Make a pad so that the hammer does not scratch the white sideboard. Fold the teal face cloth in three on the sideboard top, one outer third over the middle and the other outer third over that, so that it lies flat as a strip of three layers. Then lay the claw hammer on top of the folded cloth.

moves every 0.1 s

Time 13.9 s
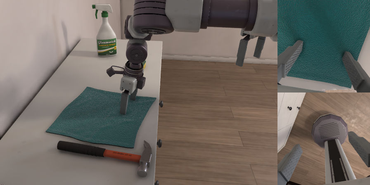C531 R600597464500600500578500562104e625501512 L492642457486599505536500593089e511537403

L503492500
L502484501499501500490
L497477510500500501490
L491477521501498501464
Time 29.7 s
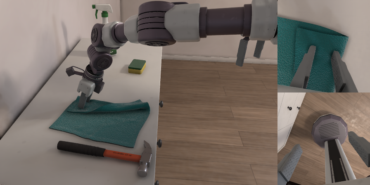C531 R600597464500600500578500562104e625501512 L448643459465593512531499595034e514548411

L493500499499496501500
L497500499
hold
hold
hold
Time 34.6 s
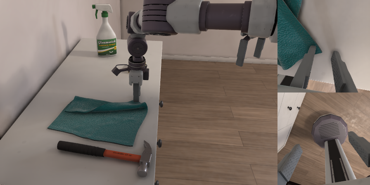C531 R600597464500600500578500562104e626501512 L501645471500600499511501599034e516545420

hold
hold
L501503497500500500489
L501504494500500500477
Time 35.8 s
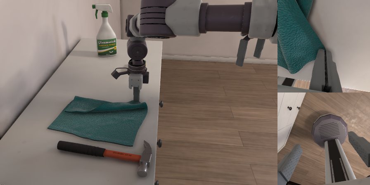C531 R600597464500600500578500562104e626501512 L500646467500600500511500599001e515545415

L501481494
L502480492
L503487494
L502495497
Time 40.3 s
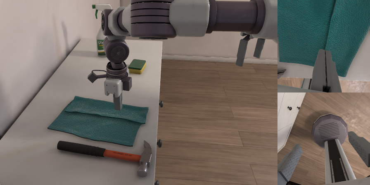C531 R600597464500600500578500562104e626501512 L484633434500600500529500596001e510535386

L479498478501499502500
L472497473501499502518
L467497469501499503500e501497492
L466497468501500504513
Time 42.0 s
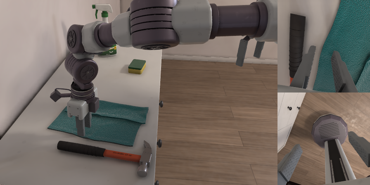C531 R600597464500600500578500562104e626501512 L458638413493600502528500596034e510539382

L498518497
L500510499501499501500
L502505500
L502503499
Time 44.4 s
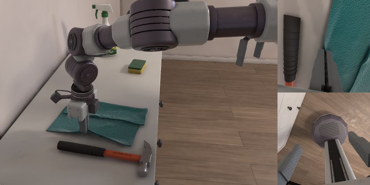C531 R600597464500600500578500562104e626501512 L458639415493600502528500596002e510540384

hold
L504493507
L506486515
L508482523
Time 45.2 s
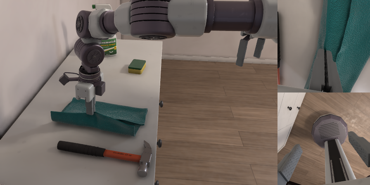C531 R600597464500600500578500562104e626501512 L462632430493600502529500596002e510536391

L511498533
L512499533
L512500533
L511504532
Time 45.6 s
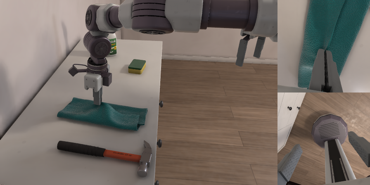C531 R600597464500600500578500562104e626501512 L466632442493600502528500596002e511537402

L510510530
L508517526
L507521522
L506517515
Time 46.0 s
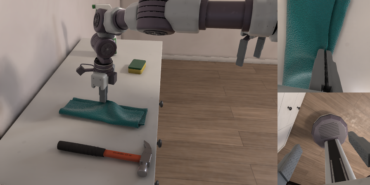C531 R600597464500600500578500562104e625501512 L469638454493600502528500596002e514542414

L505510509
L504503504
L503500501
hold
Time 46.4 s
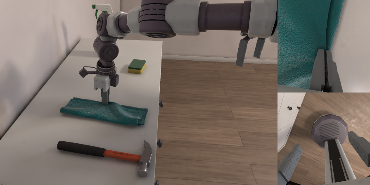C531 R600597464500600500578500562104e625501512 L471642458493600502528500596002e515545417

hold
L502498500500500500512
L503496500500499500516
L503495500
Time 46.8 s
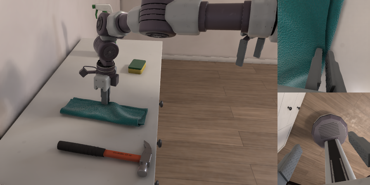C531 R600597464500600500578500562104e625501512 L471642458493600502528500596010e515545417

L503493499500500500511
L502487499
L502480498500500500505
L503474494
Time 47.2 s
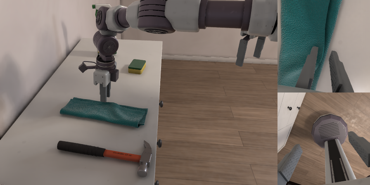C531 R600597464500600500578500562104e625501512 L471636458493600502528500596026e515541416

L505471488500500500507e494479485
L507474481
L509480476500500500504
L508487479
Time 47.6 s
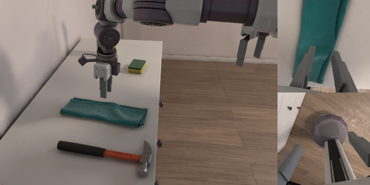C531 R600597464500600500578500562104e625501512 L473627451493600502528500596034e511533404

L506491487
hold
hold
hold
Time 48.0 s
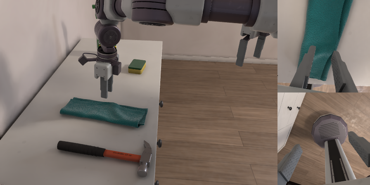C531 R600597464500600500578500562104e625501512 L474625448493600502528500596034e511532400

hold
L505499490499500500503
L508499479499499499508
L512500465
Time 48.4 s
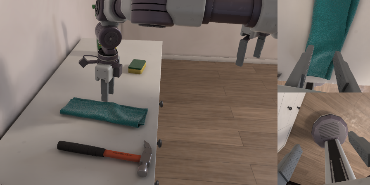C531 R600597464500600500578500562104e625501512 L475625443494600501527501596042e510532396

L515501456500499498506
L518501449500499498500
L518501449500498498508
L518501448499498498500
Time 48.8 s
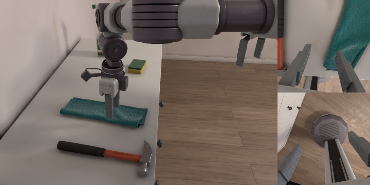C531 R600597464500600500578500562104e625501512 L482626422496600501525500597055e511532375

L518502448499499498508
L519502448499499498500
L519501448499499498505
L517501453500499498500
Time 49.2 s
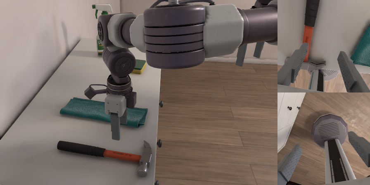C531 R600597464500600500578500562104e625501512 L488627400499600500524500597064e516535354

L514501462500499498500
L510501473
L506500485
L503499494
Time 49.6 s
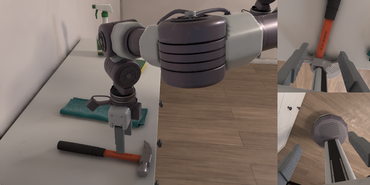C531 R600597464500600500578500562104e625501512 L491628390500600500523500597064e521536343

hold
hold
hold
L503506499
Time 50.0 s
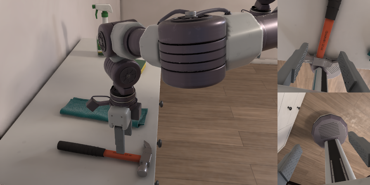C531 R600597464500600500578500562104e625501512 L491628390500600500523500597064e521536343

L505514499
L505519498
L505521499
L503521499
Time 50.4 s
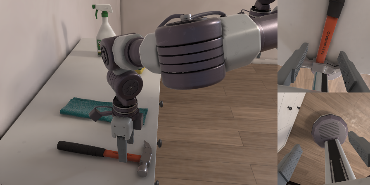C531 R600597464500600500578500562104e625501512 L493637389500600500523500597064e521538344

L502519500500499501497
L501513500
L501508500500500500500
L501503500
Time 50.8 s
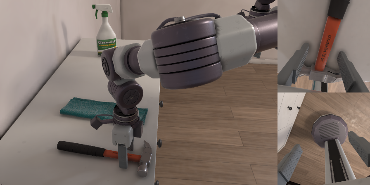C531 R600597464500600500578500562104e625501512 L493642389500600499523501597061e520539346

hold
hold
L502499500
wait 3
L501501500501500500483
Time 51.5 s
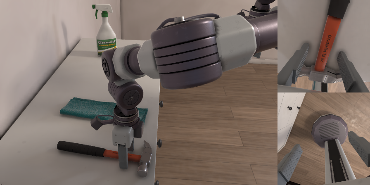C531 R600597464500600500578500562104e625501512 L493642389500600499523501597061e520539346

L501502500501500500465
L501502499
L501501500500501501460
L501501500500501501460
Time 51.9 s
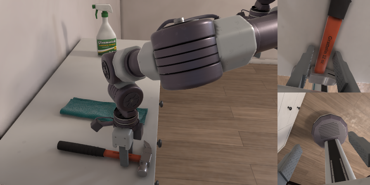C531 R600597464500600500578500562104e625501512 L493644389500600500524500597035e520539346

L501500500500500500460
hold
hold
hold
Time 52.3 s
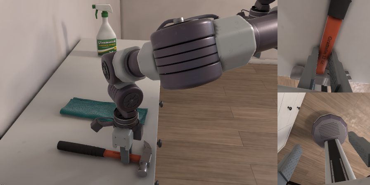C531 R600597464500600500578500562104e625501512 L493644389500600500523500597022e520539346

hold
hold
L501489500
L501479500
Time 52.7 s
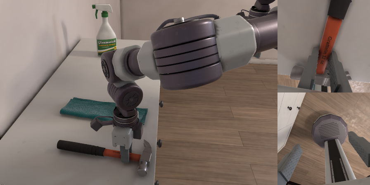C531 R600597464500600500578500562104e625501512 L493643389500600500523500597021e520539346

L501468502
L502462506
L500462517e496490508
Re499500500 L497469529500501500500e488488522
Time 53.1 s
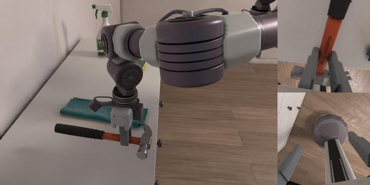C531 R600597464500600500578500562104e625501512 L492628393500600501523499597021e521537344

L495482542e483489538
L493491550e480492545
L494496552500502501500e483493550
L494497553
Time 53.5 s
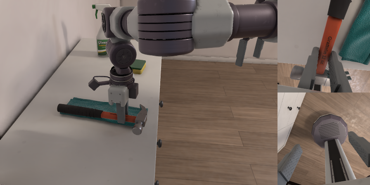C531 R600598464500600500578500562104e625501512 L489626414500600500525500597021e514532361

L495497551500502501500
L495497550
L495500548
L495505543501501500500
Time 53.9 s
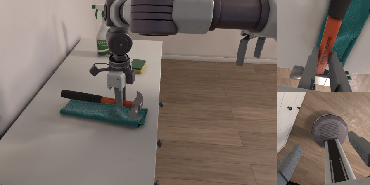C531 R600597464500600500578500562104e625501512 L487626435500600500527500596021e510532382

L497513531
L499519516
L501518505
L501512500
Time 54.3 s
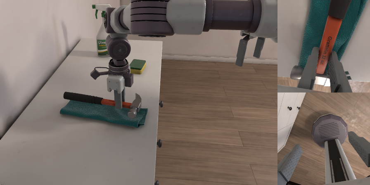C531 R600597464500600500578500562104e625501512 L486634442500600501527499596021e510536392

L501505500
L502500500
hold
hold
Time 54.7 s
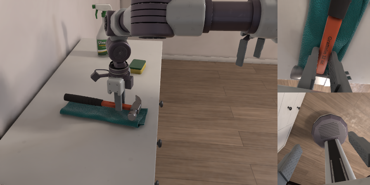C531 R600597464500600500578500562104e625501512 L486636442500600501527499596021e510537393

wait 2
L501498499
L502500500
L502503500
L502503500
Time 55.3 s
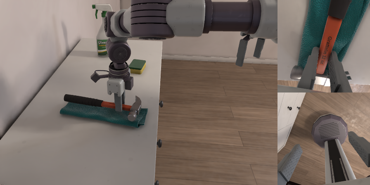C531 R600597464500600500578500562104e625501512 L486637442500600501527499596021e510538393

L502503499
L502502499
L501502500
L501502500
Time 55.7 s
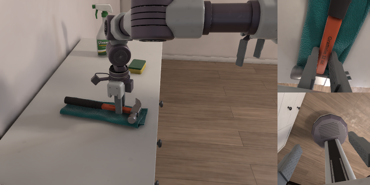C531 R600597464500600500578500562104e625501512 L486639442500600501527499596021e510539393

L502502500
L502502499
L502502499
L502502499
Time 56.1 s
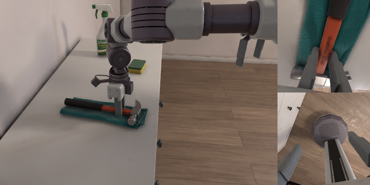C531 R600597464500600500578500562104e625501512 L486641442500600501527499596021e510540394

L502502499
L502497500500500500500
hold
hold
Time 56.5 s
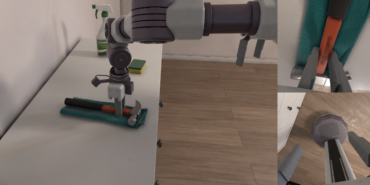C531 R600597464500600500578500562104e625501512 L486641442500600501527499596021e510540393

hold
hold
hold
L502498499499500500510
L502497499499500500518
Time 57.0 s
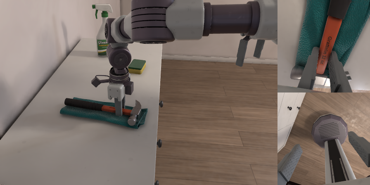C531 R600597464500600500578500562104e625501512 L486641442500600501527500596022e510540394

L501496500
L501496500500500500522
L502496500
L502494499500500500508
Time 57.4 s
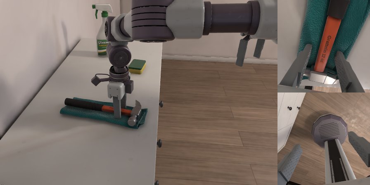C531 R600597464500600500578500562104e625501512 L486640442500600500527500596050e510539394

L501486499
L502477500500500500506
L505466499
L509459498500500500507e500478491
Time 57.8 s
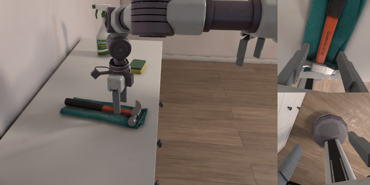C531 R600597464500600500578500562104e625501512 L486631442500600500527500596060e510535391

L519456495e502470489
L529458492500500500505e503469485
L534463491e504472484
L532470491e504477488
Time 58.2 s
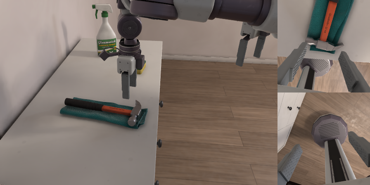C531 R600597464500600500578500562104e625500512 L496614439499600501527499596069e511523384

L524481493e503485493
L514489496
L507495498
hold
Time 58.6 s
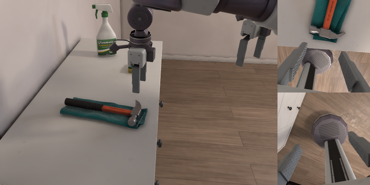C531 R600597464500600500578500562104e625501512 L502609437499600501527499596069e512518381

hold
hold
hold
hold
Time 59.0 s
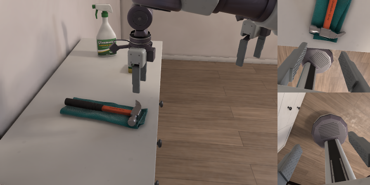C531 R600597464500600500578500562104e625501512 L503609437500600501527499596069e512518381

hold
hold
hold
hold
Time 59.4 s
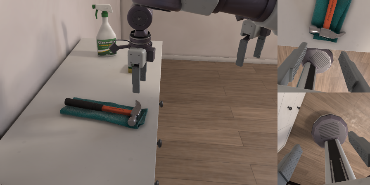C531 R600597464500600500578500562104e625501512 L503609437500600501527499596069e512518381

done
